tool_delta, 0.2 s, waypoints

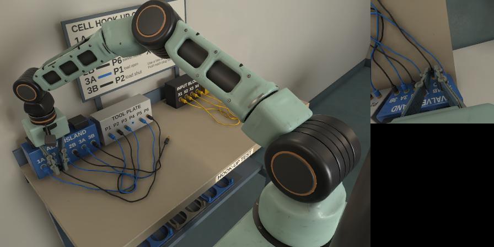R -401 563 641, -9 99 8, -71 0 -70, 12. Base. Camera 620, -2 55 83, 100 4 0

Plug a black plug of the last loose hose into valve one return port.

R494499502500500500488 B500500500
